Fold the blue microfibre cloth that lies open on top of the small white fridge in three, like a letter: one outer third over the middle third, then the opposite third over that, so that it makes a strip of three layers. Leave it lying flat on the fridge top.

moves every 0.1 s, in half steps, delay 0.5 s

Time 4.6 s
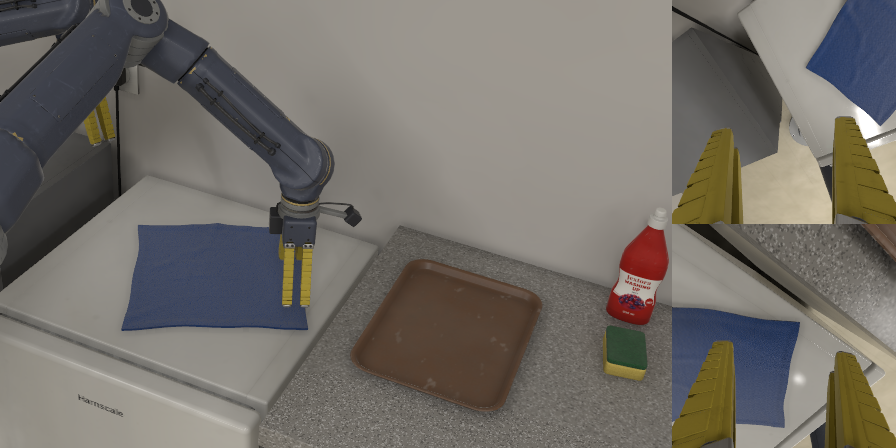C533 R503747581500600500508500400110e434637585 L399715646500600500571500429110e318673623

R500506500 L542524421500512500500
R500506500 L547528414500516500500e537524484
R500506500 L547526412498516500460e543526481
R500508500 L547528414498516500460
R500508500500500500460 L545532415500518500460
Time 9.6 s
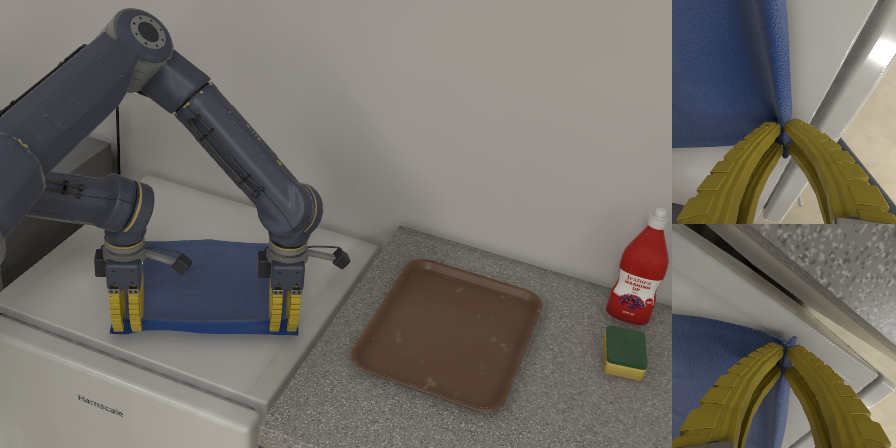C533 R499762569500600501509501400003e435648587 L434762563501600501508501400004e353714590

hold
R501480514 L499478515
R500458531 L498458529
R499452551e472470504 L497452552
R496464568e469484507 L496462568
R496490579e472508510 L497488580
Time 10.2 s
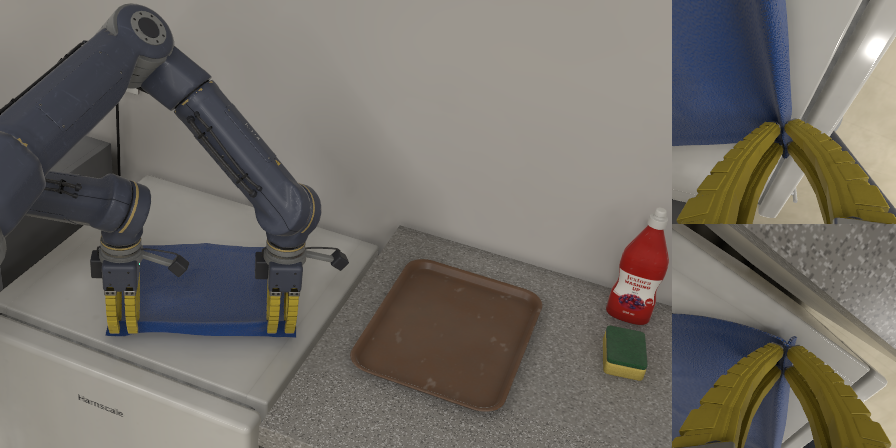C533 R499761567500600500509500400003e436646587 L433761560500600500508500400004e353713590

R497516580 L496514579
R498538566 L496540566
R498548549 L498550549e483540489
R498548531 L499550533
R500540518502502500524 L500542518502500500523
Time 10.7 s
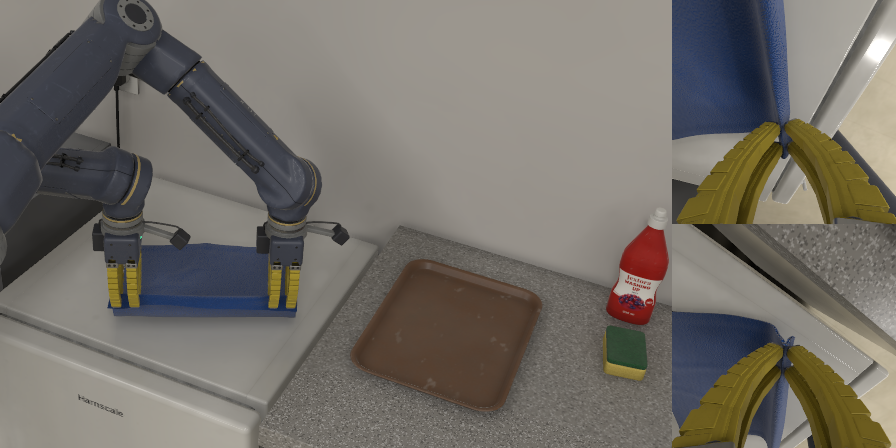C533 R499752576500600500509500400003e430641587 L433752570500600500508500400004e351706596

R500524508 L500526508
hold
R500502500
hold
hold
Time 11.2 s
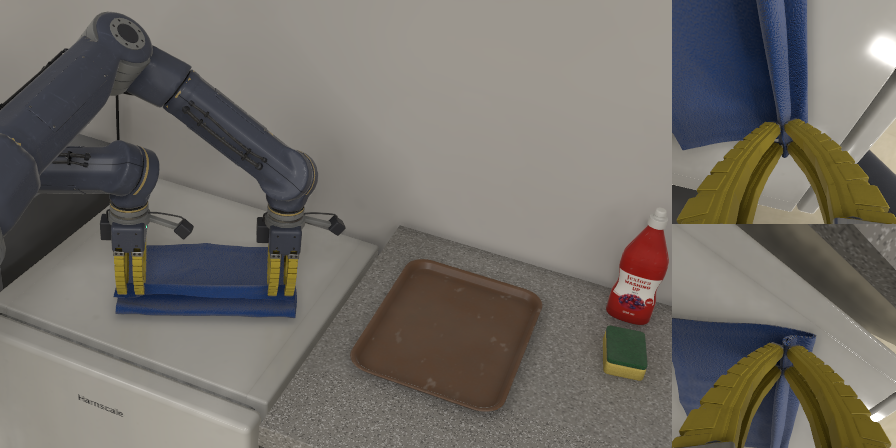C533 R498761592500600499509499400003e427652590 L432761586500600499508499400004e347712596

hold
hold
hold
R498500519 L496500521
R497498542 L495500544
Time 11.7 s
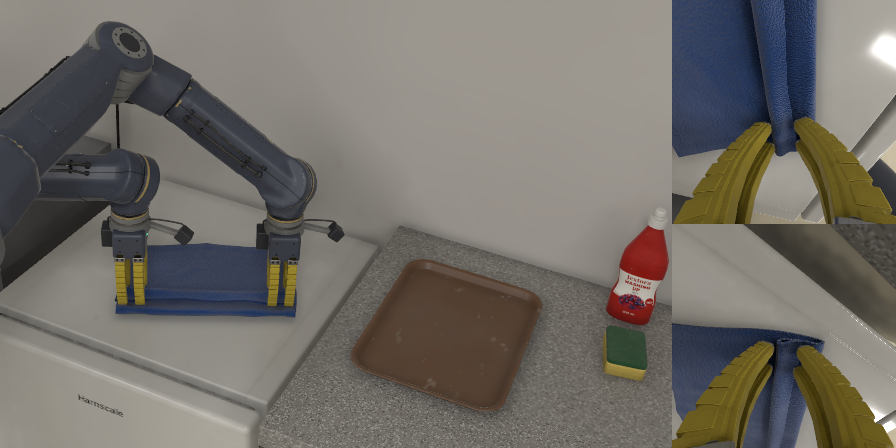C533 R498764593500600500508500400027e427655590 L432764587500600500508500400028e347714595

R494494567 L492494569
R495488581 L492488579
R492482588 L492480588
R492478586e494508501 L490478586
R493478581e500506500 L491478582
R494482575 L492484575
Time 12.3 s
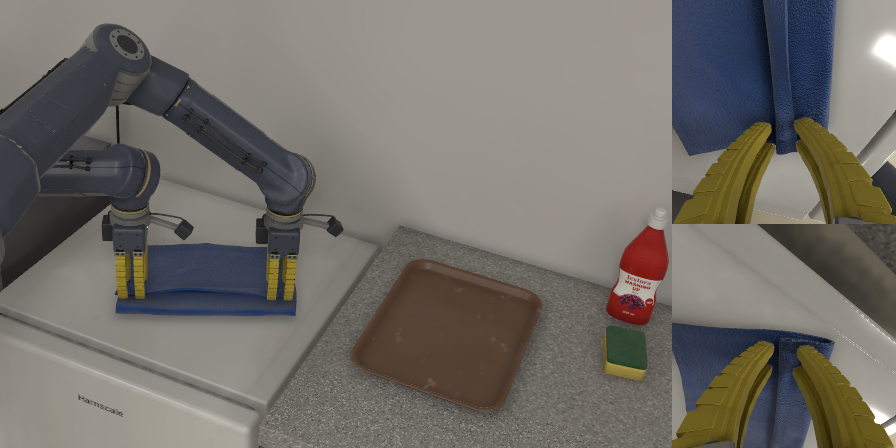C533 R497764599500600500508500400027e426656590 L431764593500600500508500400028e346713596

R495490562 L493490563
R496498548 L494496548
R498500527 L498500527
hold
hold
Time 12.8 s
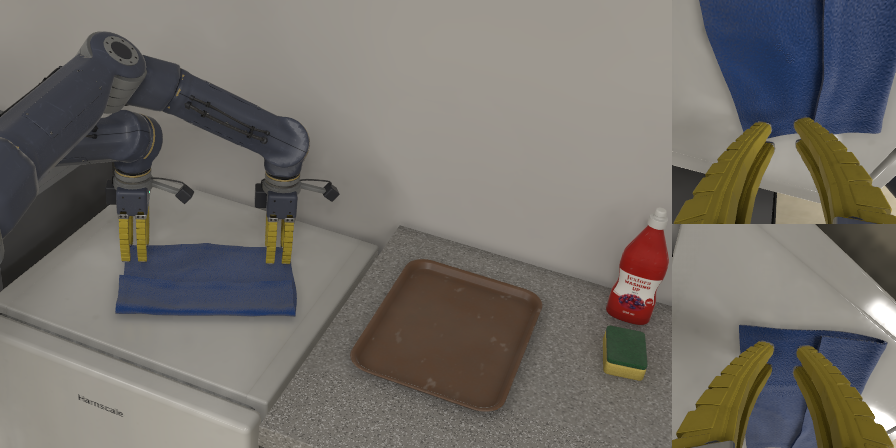C533 R495759621500600500508500400027e424660591 L429759615500600500508500400028e344707601

hold
R502516502500498500500 L504516499
R502530502 L506530499500498500500
R502540500500498500500 L506540499
R502536500 L502540502
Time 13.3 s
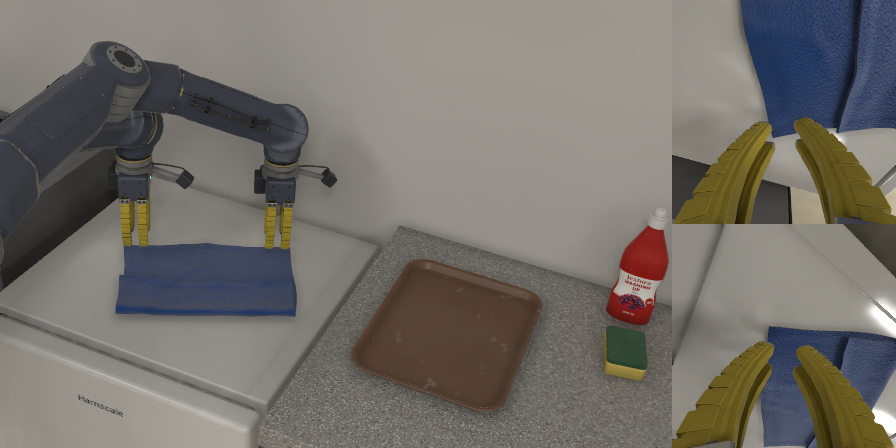C533 R494758629500600500508500400027e426664591 L428758624500600500508500400028e345704602

R500530500 L502530500
R500518500500500500472 L502518500500500498472
R500508500 L502508498
R500506498 L500506498500500500500
hold
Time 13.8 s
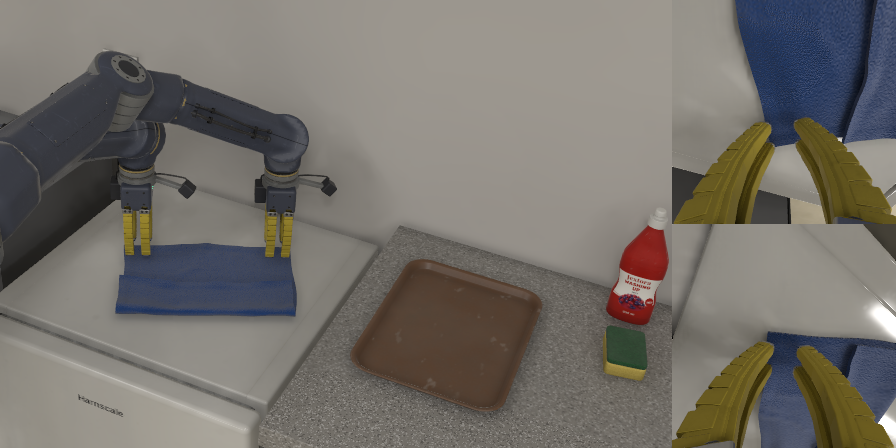C533 R494764629500600500509500400027e427667590 L429764624500600500509500400028e346706600

hold
hold
hold
hold
R500500500 L500500500
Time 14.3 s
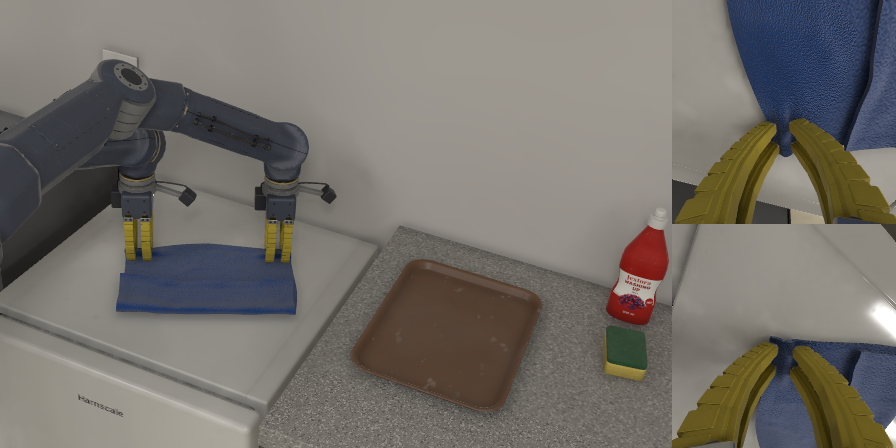C533 R495767629500600500509500400011e428671590 L429768623500600500509500400010e347708599

R500490500 L500490498
R500478498 L500478498
R501462494 L499462494
R502456491 L500456490
R502470491 L501468494
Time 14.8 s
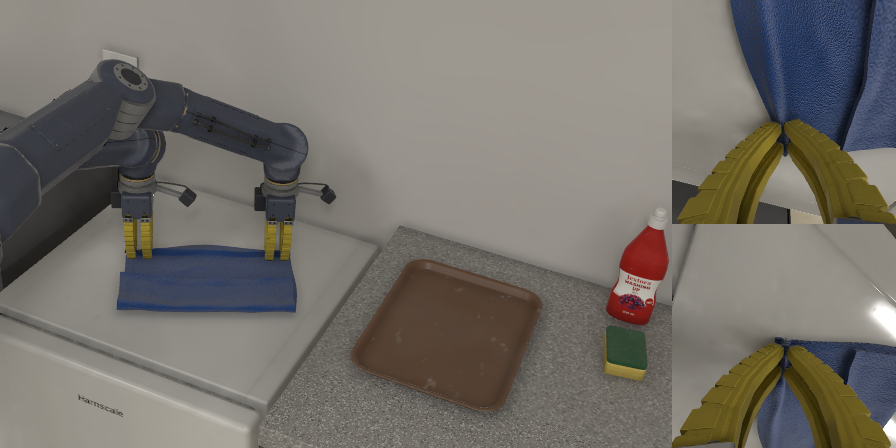C533 R495767629500600500509500400001e428671590 L429768623500600500509500400002e347708599

R499488496500500500500
hold
hold
hold
hold
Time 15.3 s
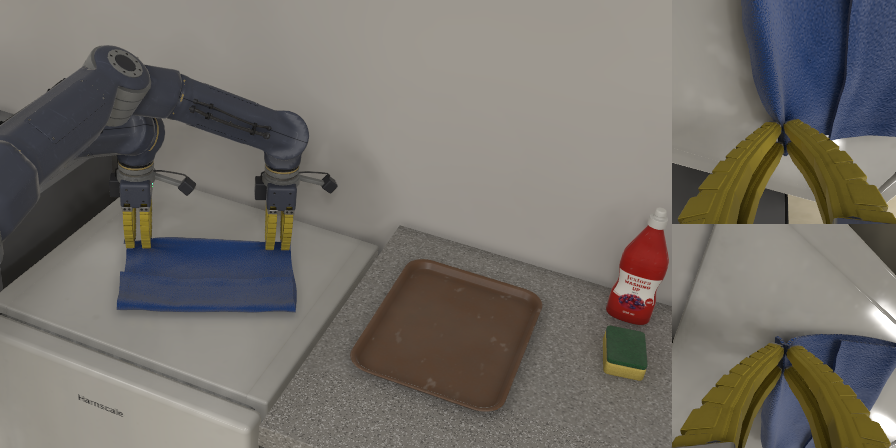C533 R495760628500600500509500400001e426665591 L429760622500600500509500400002e346706601

hold
hold
hold
hold
hold
hold
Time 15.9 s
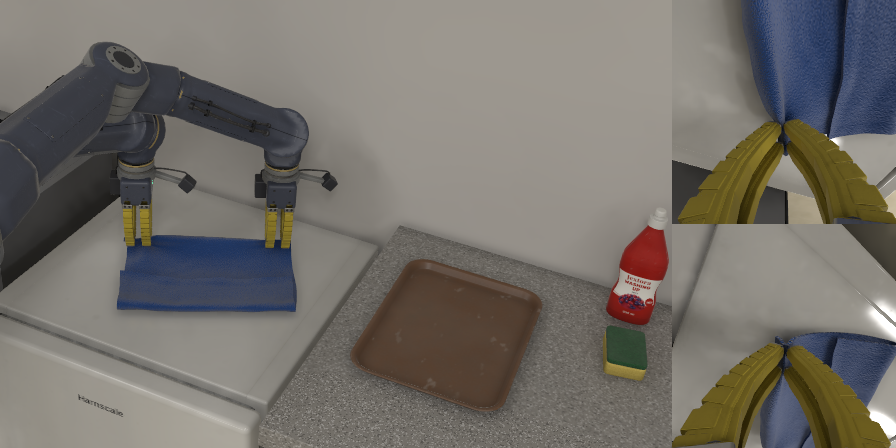C533 R495759628500600500509500400001e425664591 L429759622500600500509500400002e346705601

hold
hold
hold
hold
hold
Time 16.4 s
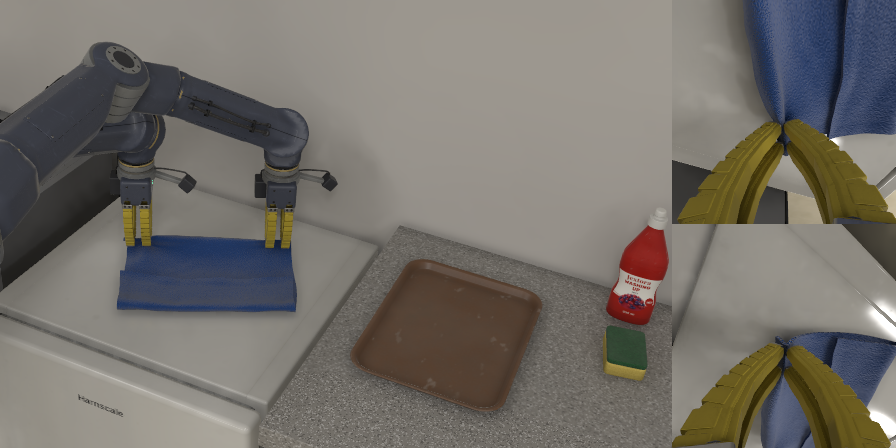C533 R495759628500600500509500400001e425664591 L429759622500600500509500400001e346705601

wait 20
R503478485e498472500 L501478484
R505458466 L503456465
R506450441500498500500 L506450441500498500500
R506464425 L506464425
R508488414 L508490414e506510491
R508514412498498500500 L508514414e510524481
R508538425 L507538427498498502500
R506550441 L506550443
R502548463 L504550462
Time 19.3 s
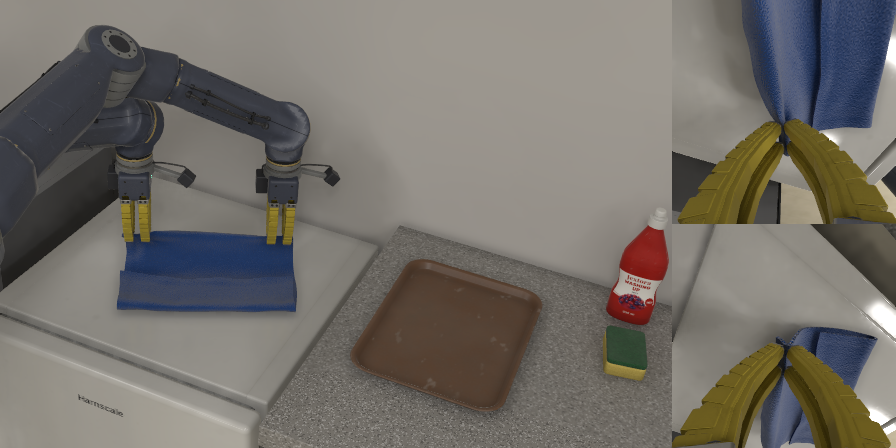C533 R495752621500600500510500400001e424656591 L430752615501600500510500400001e345703602

R502540479500500500527 L501540477500500500527
R502524489 L500524490
R501512496
L500502500
hold
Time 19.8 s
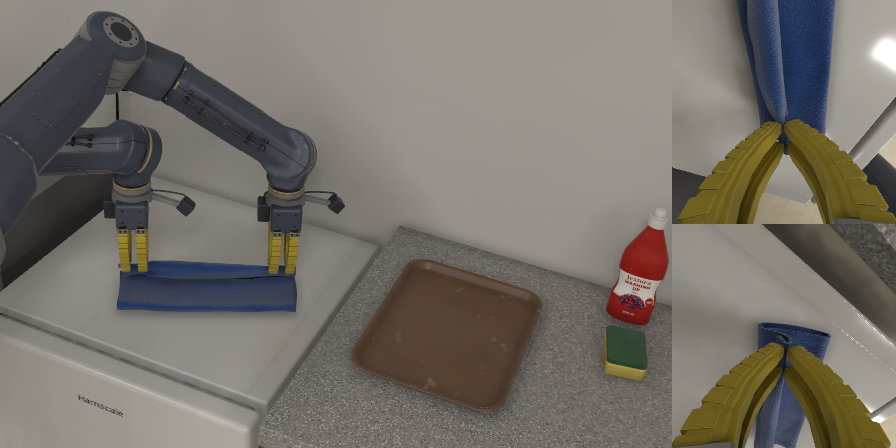C533 R497757601500600500511500401001e425652590 L432757595500600500511500401001e347709598

hold
hold
hold
hold
R501500484e505488497 L503500483
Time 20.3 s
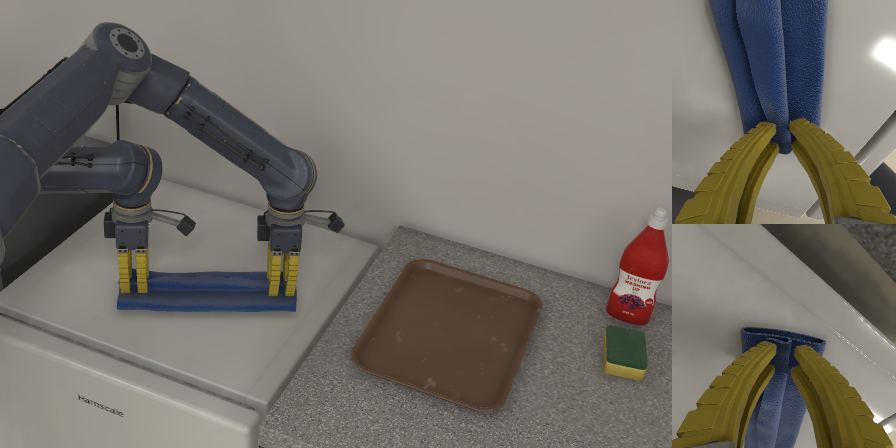C533 R498763598500600500511500401027e426656590 L432763592500600500511500401022e347712596

R502498463 L505498464
R506494441 L508494441
R506486433500500500540 L508486433500500500540
R505468440500500500540 L507468439500500500540e519486492
R504448450498500500540 L506448452498500500540e519472502
R502434473498500500540 L504434472498500500540e517454513
R500426490498500500540 L502426491500500500540e512442520
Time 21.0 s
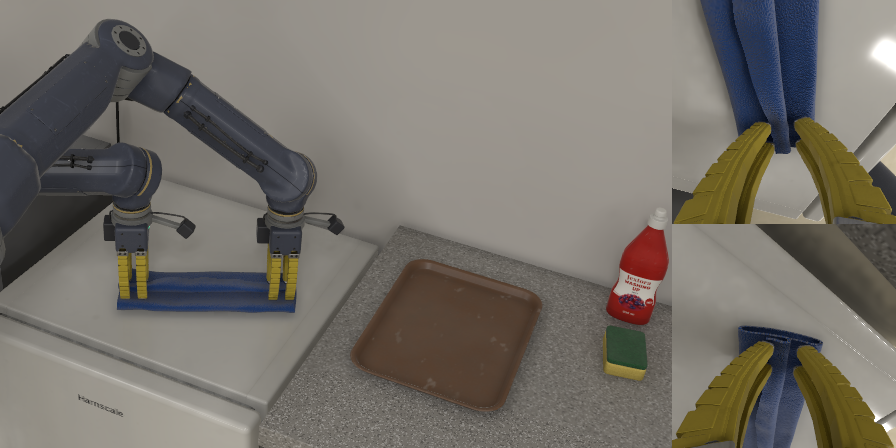C533 R498763595500600500511500401028e428654590 L433763589500600500511500401028e347713595

R500422500498500500540 L500422502500500500540e509440523
R501424506500500500540 L499422504498500500540e509438521
R501432506500500500540 L499432506498500502540e506444517
R499444506 L499446504498500502540
R498468502 L500468502500500500531
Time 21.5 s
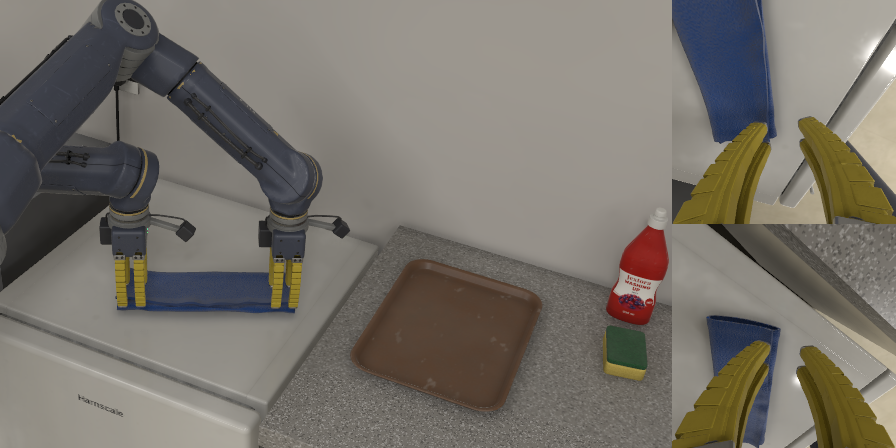C533 R499753581500600500511500401043e430643588 L434753575500600500511500401045e352707595

hold
hold
hold
hold
hold
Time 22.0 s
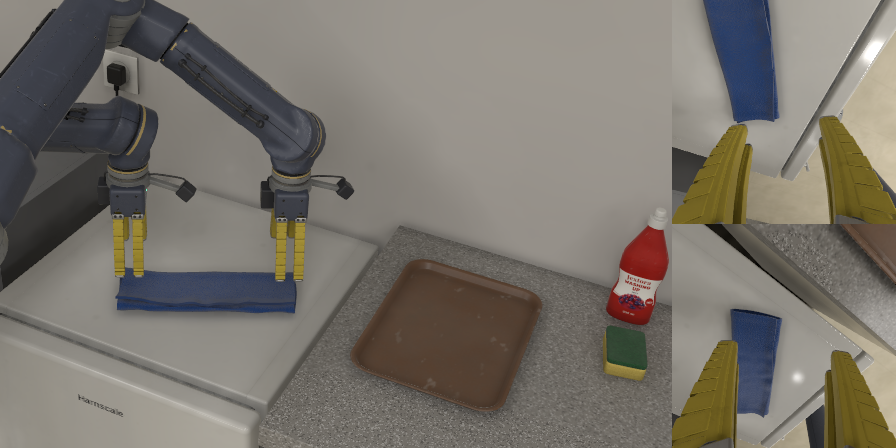C533 R499734582501600500511500401110e425630586 L434734576500600500511500401091e353692600

hold
hold
hold
hold
hold
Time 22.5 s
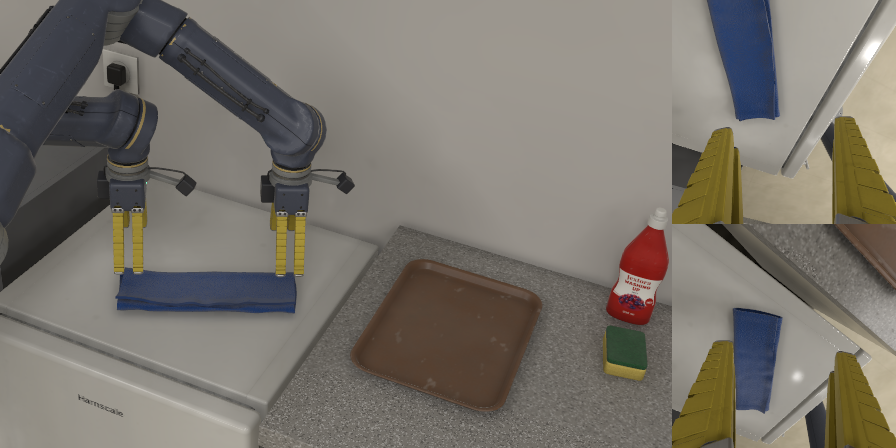C533 R499733582500600500511500401110e425629585 L434733576500600500511500401110e353691601

hold
hold
hold
hold
hold
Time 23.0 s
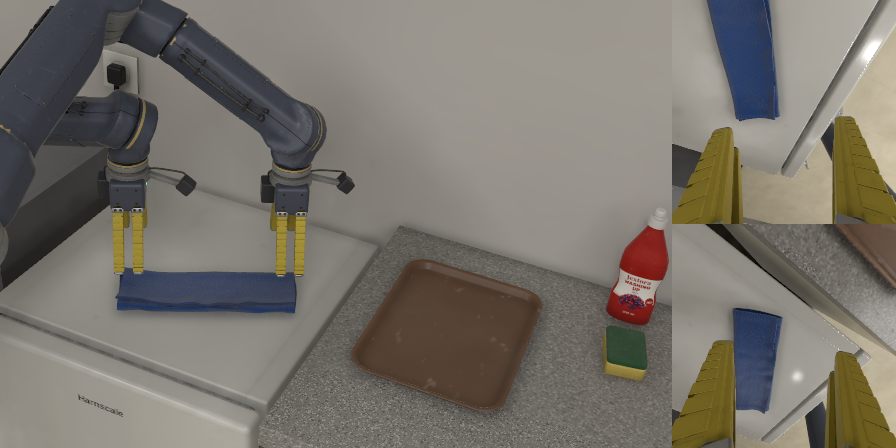C533 R499733582500600500511500401110e425629585 L434733576500600500511500401110e353691601

done
